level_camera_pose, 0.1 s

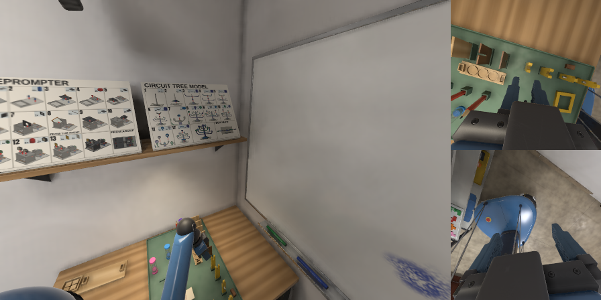R 273 786 10, 0 100 0, 93 0 -37, 94. L -93 714 503, 29 94 18, 55 0 -84, 26. Base. Head 22 20. Camera 1633, 0 34 94, 100 0 0
R568697252500600500593500463094 L477678376529594518555500416026 B500500500 E500500

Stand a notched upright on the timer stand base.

B499517471
